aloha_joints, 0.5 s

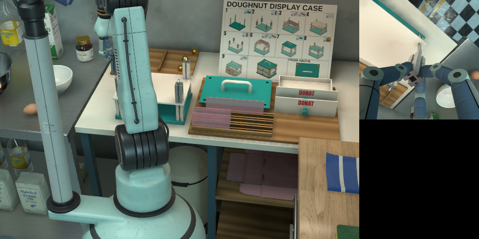R joints -26 11 97 -4 65 -69, 412 198 251, 1 0 -100, -12 99 0, 13, tips 0 -18 145, 8 6 143, -12 9 144. Torso joints 280. Base. Camera -945 -283 1088, 77 15 -61, 17 -99 -3
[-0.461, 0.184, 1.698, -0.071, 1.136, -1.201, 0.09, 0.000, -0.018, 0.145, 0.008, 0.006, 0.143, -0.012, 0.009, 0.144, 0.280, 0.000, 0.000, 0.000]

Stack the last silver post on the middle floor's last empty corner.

[-0.469, 0.184, 1.699, -0.063, 1.133, -1.200, 0.00, 0.000, -0.002, 0.137, 0.001, 0.001, 0.139, 0.002, -0.011, 0.131, 0.280, 0.000, 0.000, 0.000]
